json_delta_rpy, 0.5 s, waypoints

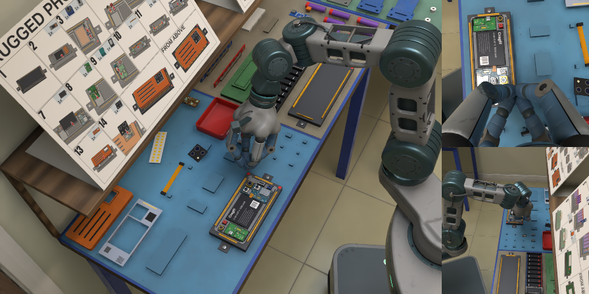R 515 -117 72, 20 37 -91, 29 -91 -30, 5, tips 0 -9 159, 12 0 158, 0 14 159, -13 0 159. Base. Camera 434 551 1061, 12 -58 -81, -99 -10 -8

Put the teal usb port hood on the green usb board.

{"arm": {"position": {"x": 24.0, "y": 139.6, "z": -8.2}, "rotation": {"roll": 0.1, "pitch": -0.1, "yaw": 4.6}, "grip": 0.00, "thumb": {"thumb_x": 0.0, "thumb_y": 5.5, "thumb_z": -2.7}, "index": {"index_x": -5.1, "index_y": 0.0, "index_z": -2.6}, "middle": {"middle_x": 0.0, "middle_y": -6.6, "middle_z": -2.8}, "ring": {"ring_x": 7.8, "ring_y": 0.0, "ring_z": -3.6}}}
